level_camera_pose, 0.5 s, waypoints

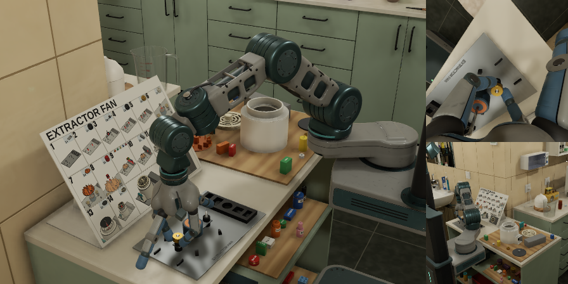R -90 752 940, 1 100 1, -83 0 56, 18, tips 0 -13 158, 125 0 137, 0 23 160, -127 0 135. Base. Camera 797, -1 47 88, 100 1 0
R478688485501600501417500556018t500500500i500500500m500500500r500500500 B500500500

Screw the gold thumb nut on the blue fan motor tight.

R476688485501600500456500590002t500515491m500488495
